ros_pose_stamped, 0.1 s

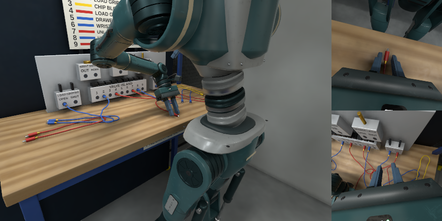R 488 -277 237, 51 24 -82, 44 -90 1, 26. L 263 -68 16, -56 2 -83, 1 100 1, 26. Base. Camera -289 499 345, 68 -63 -38, -67 -74 3
right_pose: {position: {x: 0.4882, y: -0.2767, z: 0.2365}, orientation: {x: -0.930, y: -0.215, z: -0.290, w: 0.064}}
right_gripper: {position: 0.0258}
left_pose: {position: {x: 0.2634, y: -0.0684, z: 0.0158}, orientation: {x: 0.000, y: -0.956, z: -0.008, w: 0.295}}
left_gripper: {position: 0.0260}
base: {forward: 0.0000, left: 0.0000, turn_left: 0.000}

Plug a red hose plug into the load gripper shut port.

right_pose: {position: {x: 0.4882, y: -0.2768, z: 0.2364}, orientation: {x: -0.930, y: -0.215, z: -0.290, w: 0.064}}
left_pose: {position: {x: 0.2634, y: -0.0684, z: 0.0148}, orientation: {x: 0.000, y: -0.956, z: -0.008, w: 0.295}}
left_gripper: {position: 0.0000}
